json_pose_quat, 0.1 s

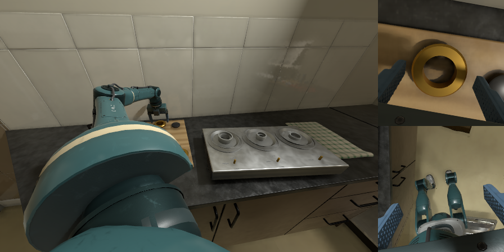R 403 -107 479, 0 0 -100, 0 -100 0, 110. L 257 786 52, 8 16 -98, 90 -44 1, 92. Base. Head 60 34. Camera 73 77 491, 41 72 -56, 87 -50 0
{"right": {"position": [0.403, -0.107, 0.479], "rotation": [0.000, -1.000, 0.001, 0.000], "gripper": 0.110}, "left": {"position": [0.257, 0.786, 0.052], "rotation": [0.044, -0.845, -0.527, -0.076], "gripper": 0.092}, "base": [0.000, 0.000, 0.000], "head": [1.051, 0.599]}

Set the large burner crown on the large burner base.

{"left": {"position": [0.256, 0.786, 0.049]}}
